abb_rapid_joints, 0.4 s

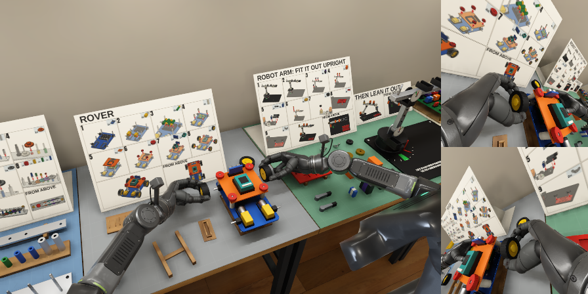R joints 73 50 -70 86 121 -26 36, 624 -119 59, -5 96 -29, 99 0 -17, 48, tips 16 14 125, 24 77 125, 6 77 125, -10 43 56, -22 41 51. L joints 86 50 -88 87 133 -20 31, 624 109 60, -5 -95 -32, -98 -1 18, 48, tips 17 -12 125, 24 -75 126, 7 -75 125, -10 -43 56, -22 -42 51. Torso joints 181. Base. Camera 25 292 758, 71 -29 -64, -37 -93 0
T_ROB_R: MoveAbsJ [72.9,49.5,-69.9,85.8,120.8,-26.4,36.2], vmax, fine, tool0;
T_ROB_R: g_MoveTo 48.1;
T_ROB_R: Set_thumb [15.9,13.7,124.5];
T_ROB_R: Set_index [24.3,76.8,125.4];
T_ROB_R: Set_middle [6.4,76.7,125.0];
T_ROB_R: Set_ring [-9.8,43.3,56.1];
T_ROB_R: Set_little [-22.1,41.4,50.7];
T_ROB_L: MoveAbsJ [86.2,50.2,-88.4,86.8,132.7,-20.0,31.4], vmax, fine, tool0;
T_ROB_L: g_MoveTo 48.1;
T_ROB_L: Set_thumb [17.0,-12.3,124.6];
T_ROB_L: Set_index [24.1,-75.4,125.7];
T_ROB_L: Set_middle [6.5,-75.3,125.3];
T_ROB_L: Set_ring [-10.0,-42.9,56.1];
T_ROB_L: Set_little [-21.9,-42.1,50.7];
Set_torso [180.7];
Set_base [0.0,0.0,0.0];

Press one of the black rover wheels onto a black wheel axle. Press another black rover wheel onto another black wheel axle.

T_ROB_R: MoveAbsJ [73.0,49.5,-70.1,86.0,120.5,-26.2,36.6], vmax, fine, tool0;
T_ROB_R: g_MoveTo 33.5;
T_ROB_R: Set_thumb [18.2,38.6,120.3];
T_ROB_R: Set_index [22.6,63.8,123.4];
T_ROB_R: Set_middle [6.2,65.0,122.1];
T_ROB_R: Set_ring [-9.9,42.6,55.9];
T_ROB_R: Set_little [-21.8,41.5,50.6];
T_ROB_L: MoveAbsJ [86.9,49.7,-89.5,87.3,131.9,-19.1,32.8], vmax, fine, tool0;
T_ROB_L: g_MoveTo 33.2;
T_ROB_L: Set_thumb [17.0,-37.3,120.6];
T_ROB_L: Set_index [22.7,-63.3,123.6];
T_ROB_L: Set_middle [6.3,-63.4,122.2];
T_ROB_L: Set_ring [-10.1,-43.1,56.0];
T_ROB_L: Set_little [-21.6,-42.1,50.6];
Set_base [-0.2,-0.1,0.0];
